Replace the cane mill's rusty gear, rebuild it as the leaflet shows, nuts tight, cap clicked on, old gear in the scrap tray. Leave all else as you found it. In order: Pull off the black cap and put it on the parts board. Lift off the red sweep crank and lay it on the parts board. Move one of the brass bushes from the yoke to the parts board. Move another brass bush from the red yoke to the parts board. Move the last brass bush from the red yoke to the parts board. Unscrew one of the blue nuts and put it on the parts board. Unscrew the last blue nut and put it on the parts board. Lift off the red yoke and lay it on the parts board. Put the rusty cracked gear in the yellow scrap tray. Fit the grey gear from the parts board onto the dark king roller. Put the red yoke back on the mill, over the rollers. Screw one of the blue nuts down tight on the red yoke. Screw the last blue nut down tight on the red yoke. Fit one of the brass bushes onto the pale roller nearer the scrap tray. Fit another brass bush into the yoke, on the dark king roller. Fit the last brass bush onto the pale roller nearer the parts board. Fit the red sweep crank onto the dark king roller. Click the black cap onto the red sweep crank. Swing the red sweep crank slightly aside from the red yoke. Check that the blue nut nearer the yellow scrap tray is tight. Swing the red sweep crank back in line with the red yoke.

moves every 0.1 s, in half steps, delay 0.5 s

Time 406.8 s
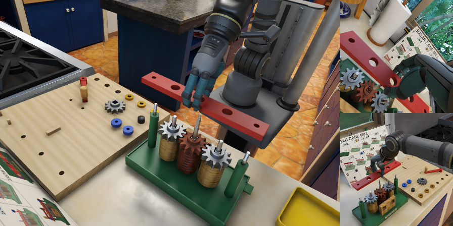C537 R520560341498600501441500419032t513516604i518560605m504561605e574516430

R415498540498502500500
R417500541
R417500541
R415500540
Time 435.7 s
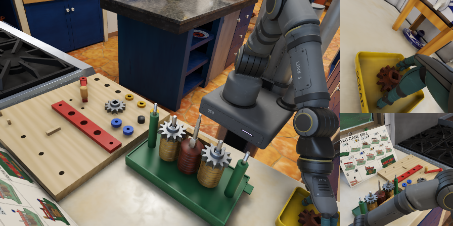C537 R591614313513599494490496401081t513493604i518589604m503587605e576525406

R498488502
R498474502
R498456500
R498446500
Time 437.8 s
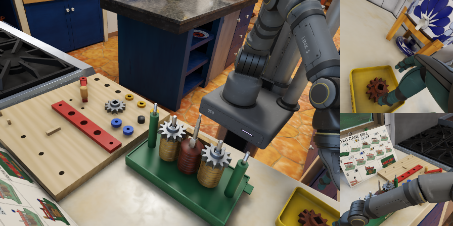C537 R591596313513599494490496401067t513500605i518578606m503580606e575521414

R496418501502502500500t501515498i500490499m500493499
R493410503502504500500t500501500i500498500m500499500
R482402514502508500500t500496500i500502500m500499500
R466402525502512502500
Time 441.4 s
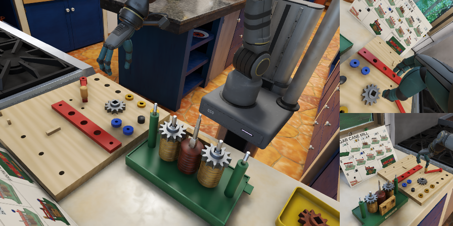C537 R472577393499600500430500429046t513510605i518569605m503569605e564518433

R500546500
R500538500
R498524500
R498516500
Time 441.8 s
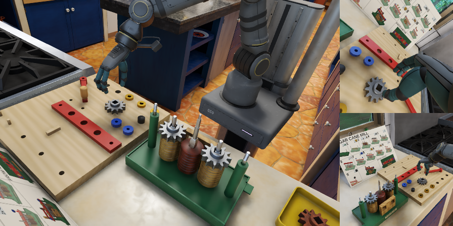C537 R470593394499600500429499429046t513510605i518569605m503569605e558520431

R500508500
hold
hold
hold
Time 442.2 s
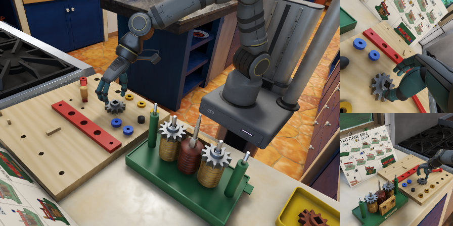C537 R470601394499600500429499429046t513510605i518569605m503569605e555521430

Rt500503500i500497500m500497500
R498502500t500504500i500498500m500499500
R500506502t501512499i500493499m500496499
R500510502t500501500i500499500m500499500
R499510504t501509498i500493499m500495499
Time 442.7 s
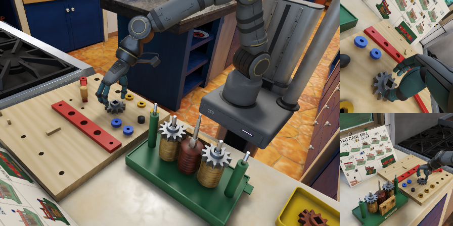C537 R470602394499600500429499429046t513510605i518569605m503569605e555522430

R498510502t500497500i500501500m500499500
R498508500
R500508500t499495501
R500508500
R500506500
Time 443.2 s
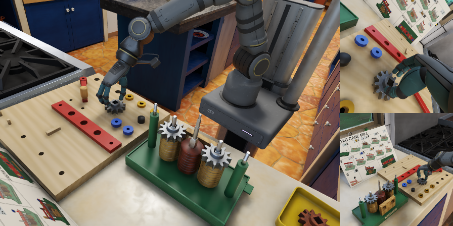C537 R470604394499600500429499429036t513517604i518564605m503566605e554522430

hold
R500500500
hold
hold
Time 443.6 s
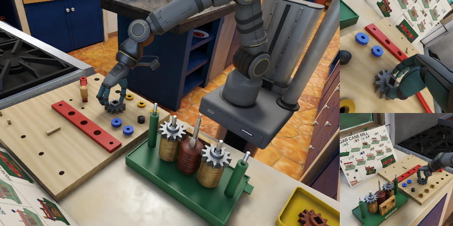C537 R470605395498600500429499429037t513515604i518564605m503565605e554522430

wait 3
Rt500502500
Rt500506500i500496500m500496500
hold
Rt500505500i500496500m500496500
R498500498t501500500i500496501m500496501
Rt500500499i500496501m500496501
Ri500495500m500495500
Rt500501500i500493500m500494500
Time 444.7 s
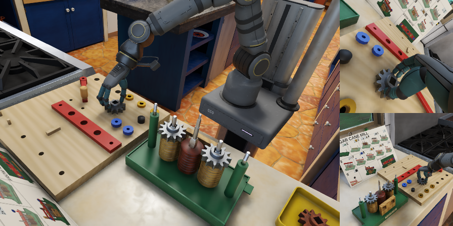C537 R470605395499600500429499429036t512516605i518564605m503564605e553522430

Rt500500501i500493499m500494499
Ri500499500m500494500
Rt501507499i500496499m500499499
Rt501515497i500493498m500498499
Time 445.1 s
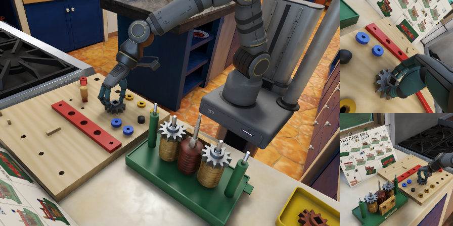C537 R470605395499600500429499429029t513517605i518559606m503559606e553522430

Rt502521494i499489496m500496497
Ri499489496
Rt502520495i499487496m500493498
R498496500
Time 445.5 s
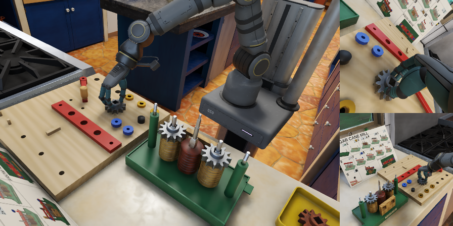C537 R470605394498600500429499429026t512515605i518554606m503553606e553522430

R498492500t501519495
R498484500
R500476500
R500470500
R500466500
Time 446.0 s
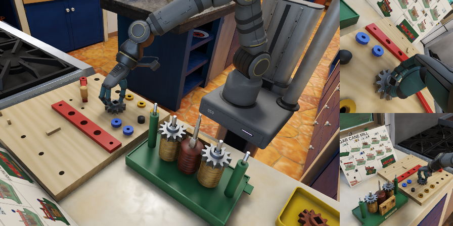C537 R470605394499600500429499429023t513518604i518554605m503553605e553522430

R500472500
R498478500
R498486500
hold
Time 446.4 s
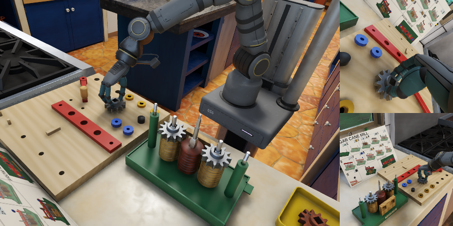C537 R470603394499600500429499429023t512518604i518554606m503553606e554522430

R500496500
hold
hold
hold
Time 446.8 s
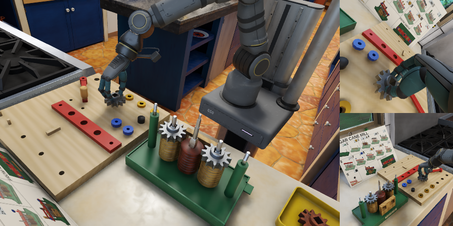C537 R470599394499600501429499429023t512518604i518554606m503553606e556521430

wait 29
R500496500
R500492500
R500484500
R500478500
R500470500
R500464500
R500456500
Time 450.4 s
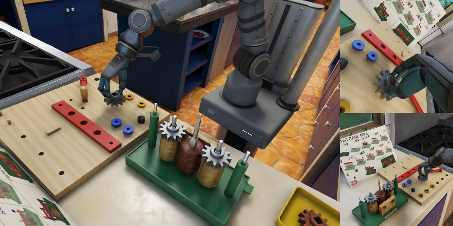C537 R470598394499600500429499429023t512518604i518554606m503553606e556521430

R500450500
R500442500
R500434500
R500426500
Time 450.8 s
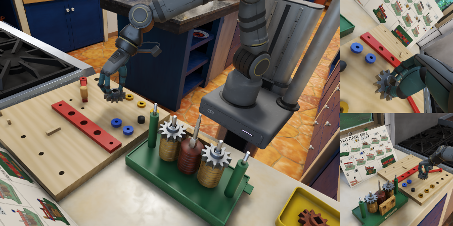C537 R470594394499600500429499429023t512518604i518554606m503553606e557520431

R502422498
R507420493500500502500
R512422486
R519426479
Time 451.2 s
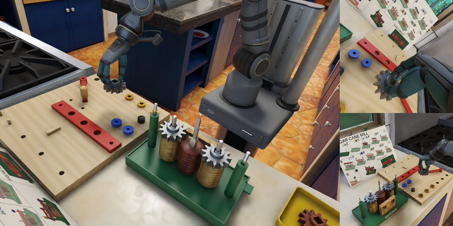C537 R470587394499600500429499429023t512518604i518554606m503553606e559519431

R527432470
R536442463
R543454456t500519495m501493497
R548466450
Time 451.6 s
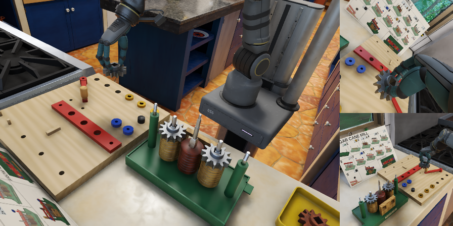C537 R471572394498600500429499429023t512518604i518554606m503553606e562518432

R552476445
R555486443
R555492443
R555498443
